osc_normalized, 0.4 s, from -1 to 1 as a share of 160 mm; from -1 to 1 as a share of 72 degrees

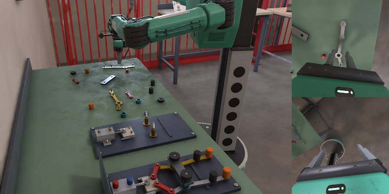R 456 -323 1143, -1 0 -100, -9 -100 0, 110. L 535 26 906, 0 0 -100, -6 -100 0, 34. Base. Camera 471 1393 1397, -5 -88 -47, -100 6 0

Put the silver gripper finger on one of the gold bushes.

[0.000, 0.000, 0.000, 0.000, 0.000, 0.000, -1.00, -0.003, 0.005, -0.021, 0.000, 0.000, 0.000, 0.38, 0.000, 0.000, 0.000]
